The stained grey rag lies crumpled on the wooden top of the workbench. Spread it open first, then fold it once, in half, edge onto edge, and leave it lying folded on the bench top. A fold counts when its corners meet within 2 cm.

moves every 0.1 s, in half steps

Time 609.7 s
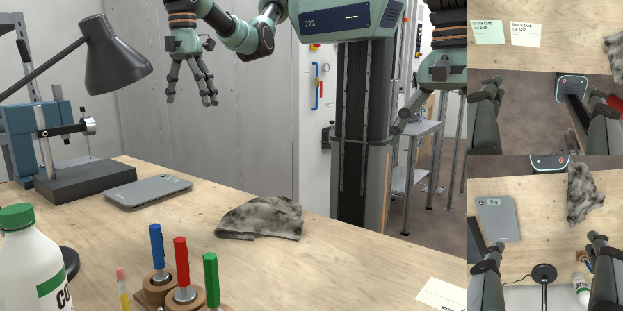C516 R473519438500600500570500429126t500425646i512574647m488574647e516486501 L582537380500600500430500571126t500575645i512426647m488426647e638507430

R500498504t500501500i500499500m500499500 L500498504t500499500i500501500m500501500
R503504508498500498500t500509500i500491500m500491500 L496500504500506502500t500491500i500509500m500509500
R507512511493500495500t500512500i500488500m500488500 L493504507500514504500t500488500i500512500m500512500
R512528521487500489500t500511500i500489500m500489500 L485512510501528508500t500489500i500511500m500511500
R520544530480500484500t500508499i500490499m500490499 L477522513501544512500t500491500i500511500m500511500
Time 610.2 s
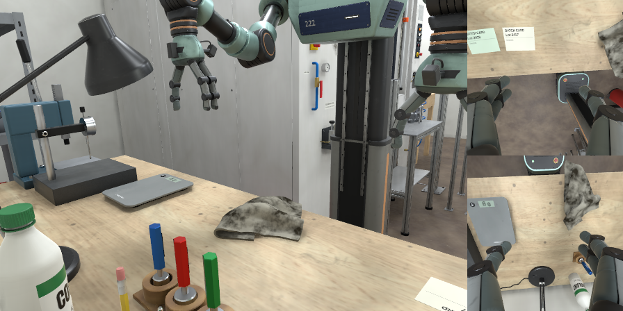C516 R475523440505600494570492429107t500437646i512561647m488561647e517490504 L580540380495600501441496581107t500563646i512438647m488438647e638507431

R526560535473500479500t500507500i500489500m500489500 L468528518502558516500t500493500i500511500m500511500
R531570541469500475500t500506500i500489500m500489500 L464532518502568520500t500494500i500511500m500511500
R535574544469498475500t500506500i500488500m500488500 L460534519501574522500t500494500i500511500m500511500
R541572544467496476500t500507500i500489500m500489500 L460534519499572522500t500494500i500511500m500511500
R549570543465496476500t500508500i500489500m500489500 L460534521495570523500t500493500i500511500m500511500
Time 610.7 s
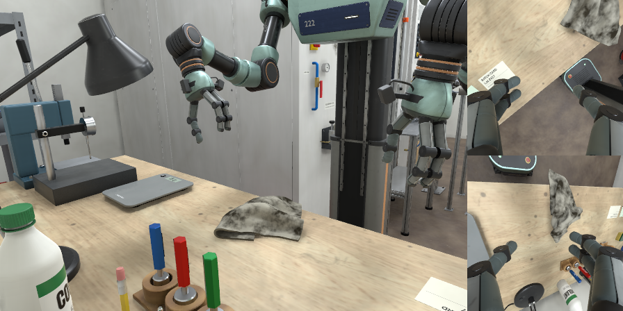C516 R485542450527590467566458438080t500447646i512545647m488545647e522510523 L569549385481598510502490600081t500553646i512455647m488455647e636510434

R556572546465496476500t500508500i500488500m500488500 L460534521493572525500t500492500i500512500m500512500
R560570548463494478500t500508500i500488500m500488500 L460532523491572527500t500491500i500512500m500512500
R564570547463492478500t500509500i500488500m500488500 L460532523489572529500t500491500i500512500m500512500
R563568543463494480500t500509500i500488500m500488500 L461532525486570532500t500491500i500512500m500512500
R561564539464496482500t500510500i500488500m500488500 L461532525482568532500t500491500i500512500m500512500
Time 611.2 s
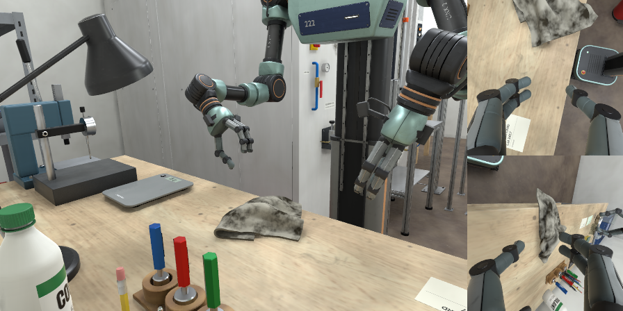C516 R502560461545568442557429460051t500460646i512528647m488528647e531523549 L558558391464592518563509577052t500541646i512472647m488472647e632513438

R560560535464498484500t500512500i500494500m500494500 L460530523480564533500t500489500i500506500m500506500
R560560531464500484500t500512500i500495500m500495500 L460530523478564533500t500488500i500506500m500506500
R555560526466502486500t500513500 L461530525474564535500t500487500
R548558519469502489500t500504499i500495499m500495499 L461528527472562535500t500496499i500505499m500505499
R542558511473502491500t500511496i500489497m500489497 L463528526470560534500t500488496i500510497m500510497
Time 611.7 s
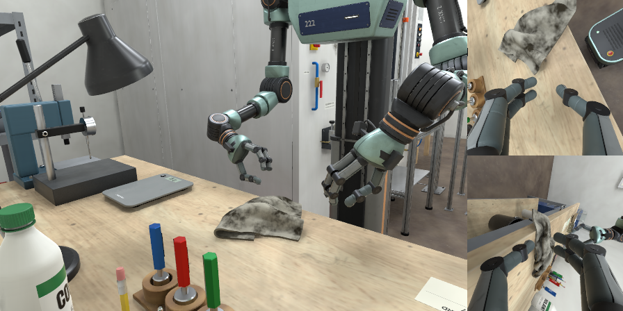C516 R516576467551542425547413484028t500474645i512520647m488520647e540525563 L547566397449583524586545525029t500526646i512480647m488480647e628516443

R534558502477502493500t500504499i500497499m500497499 L463530526466560536500t500496499i500502499m500502499
R526554495481502494500t500510497i500495498m500495498 L466528524466554534500t500490497i500505498m500505498
R521548494483502496500t500499502i500506502m500506502 L468524522469548532500t500501502i500495502m500495502
R517536494488500497500 L476518517475538525500i500495501m500495501
R511524495492500497500 L483510514482526518500
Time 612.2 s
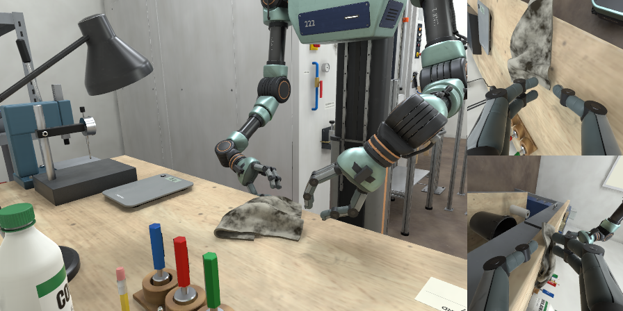C516 R522588465552527419542409497023t500479645i512520647m488520647e537525558 L538573402439574527570567476024t500521645i512480646m488480646e624518447

R506512499496500498500 L491504509489514511500
R504504502i500501500m500501500
hold
hold
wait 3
L502496504
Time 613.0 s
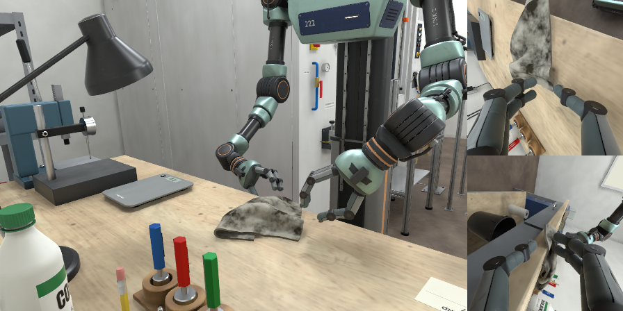C516 R523590465552526419542409498025t500478646i512521647m488521647e536524556 L537574403437573527567568471026t500522646i512479646m488479646e624518448

hold
hold
hold
R507502495 L494510505
R515506486 L487522510
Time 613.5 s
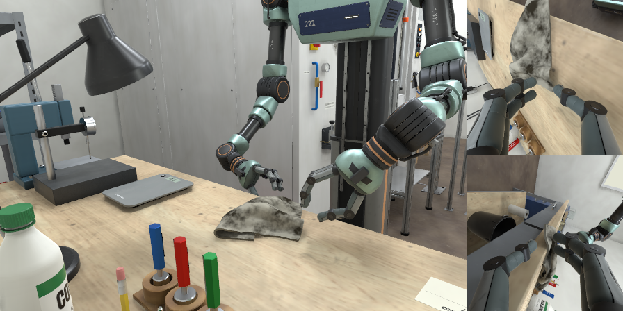C516 R523590465552526419542409498025t500478646i512521647m488521647e536524556 L537574403437573527567568471026t500522646i512479646m488479646e624518448

R519508476 L480530516
R521510471 L476534519
R521508469 L474524519
R517504474 L474510517
R517500476 L474502517
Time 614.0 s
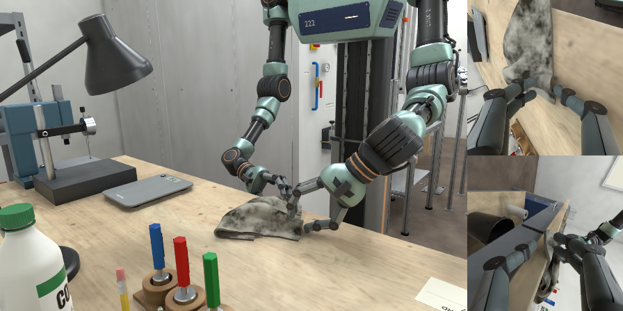C516 R528592457552526419542409498025t500478646i512521647m488521647e536523549 L530581407437573527567568471026t500522646i512479646m488479646e617519450

R516500478t500504500i500495500m500495500 L474500517t500495499i500503500m500503500
R510498483t500505500i500494500m500494500 L481498512i500504500m500504500
R505498491t500505500 L491498507t500494500
Rt500505500i500494500m500494500 Lt500496500i500504500m500504500
Rt500505500i500494500m500494500 Lt500496500i500504500m500504500
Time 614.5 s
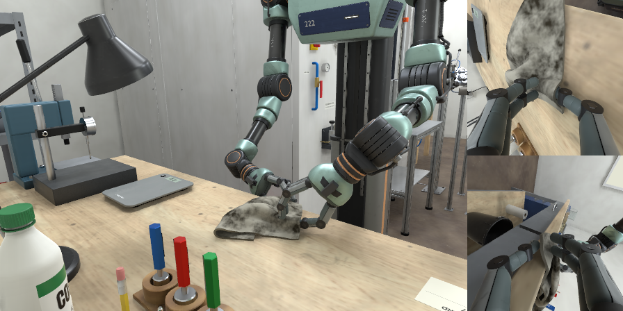C516 R530593453552526419542409498014t500484646i512515647m488515647e536522546 L526582409437573527567568471016t500516645i512483646m488483646e614519452

Rt500505500i500494500m500494500 Lt500495500i500504500m500504500
Rt500505500i500494500m500494500 Li500504500m500504500
Rt500505500i500494500m500494500 Lt500496500i500504500m500504500
Rt500505500i500494500m500494500 Lt500495500i500504500m500504500
Rt500505500i500494499m500494499 L500496502i500504500m500504500
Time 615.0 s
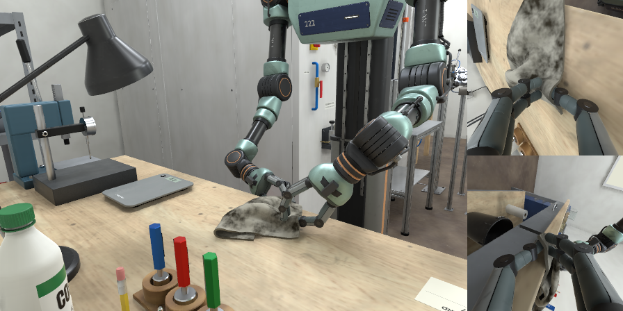C516 R530593453552526419542409498000t500491646i512507647m488507647e536522546 L526582409437573527567568471005t500510645i512488646m488488646e614519452

Rt500506500i500493499m500493499 Lt500496500i500504500m500504500
Rt500505499 Lt500495500i500504500m500504500
Rt500513494i500489495m500489495 Lt500495500i500505500m500505500
R500492504502502498500t500525486i500479489m500479489 L500494504502498498500t500494500i500505500m500505500
R497484506505504493500t500532479i500473484m500473484 L503486506504496498500t500498499i500506499m500506499
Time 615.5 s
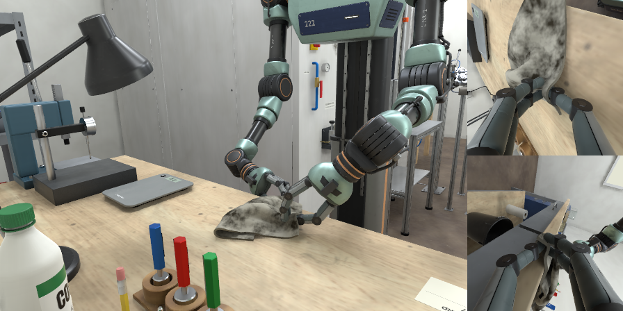C516 R530592453552526419541409496000t500492647i512505648m488505648e537523546 L526581409438573527568568472000t500507647i512491648m488491648e614519452

R489466513512508485500m500474485 L506468515510490497500i500508499m500508499
R482446520521512473500i500474485 L509450523517484494500i500509498
R481434526526514467500 L509440527521480494500t500491496i500506497m500506497
R479430527526516467500 L509438525521478494500t500479490i500514493m500514493
R480440522523514471500 L508448521517482494500t500469482i500521488m500521488
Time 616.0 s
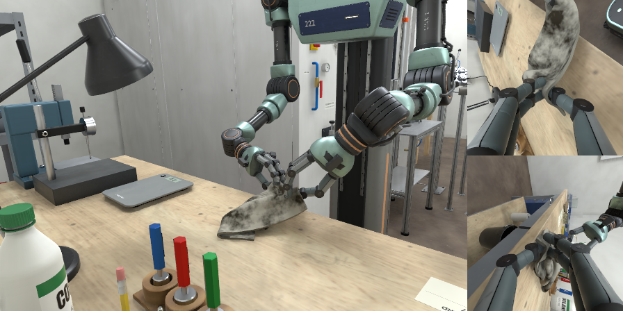C516 R525577459549531418516405473000t500493646i512505648m488505647e545525557 L528567415437572528574567495000t500507647i512493648m488494647e619521456

R484454516517510476500 L506460517515486494500t500467479i500525486m500524486
R491474509511506487500 L503476510510492497500
hold
Lt500470480
R502498500498500498500
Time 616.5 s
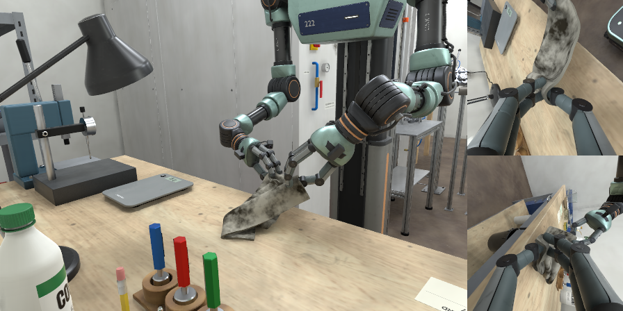C516 R523573460549533419507406466000t500493646i512504647m488505647e547525561 L529563416437572529576565502000t500506646i512494647m488495647e621521457

hold
hold
hold
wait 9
R497486506506502495500 L503488508504496498500
R489468511513506486500 L506474513508490497500
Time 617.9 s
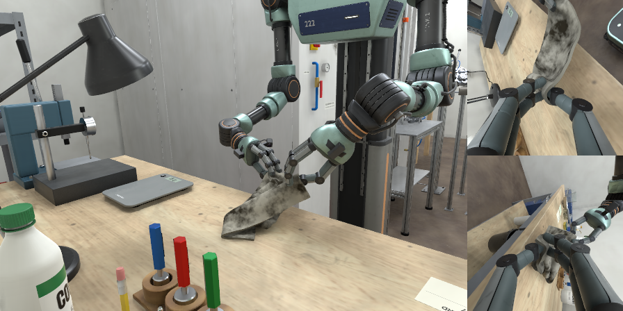C516 R523571460549533419504407464000t500493646i512504647m488505647e547525561 L529562417437572529576565505000t500506646i512494647m488495647e621521457

R480444520521512475500 L509452523515484494500
R471424527528516467500 L514434531521478494500
R465412530534520460500 L516422536527474491500
R461400533537522454500 L517416542531472490500
R463400532539522451500 L519418542531470490500
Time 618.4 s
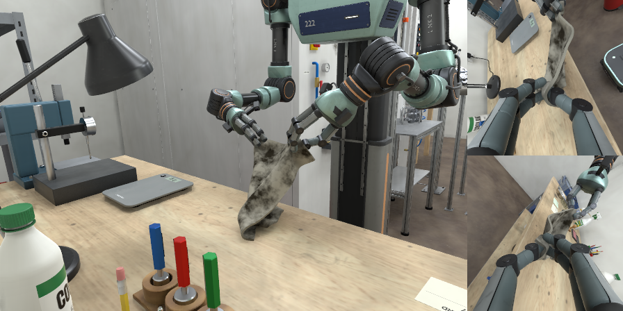C516 R514549468548540422467426442000t500493646i512504647m488505647e544525569 L532544426435570531576555535000t500505646i512494647m488495647e626522460

R463400532541522451500 L521420544531468488500
R470404534541524451500 L524422548533470488500
R474410533539524451500 L526428549531470490500
R475414531537522454500 L528432549529472491500
R479428529533518458500 L523442544527476491500
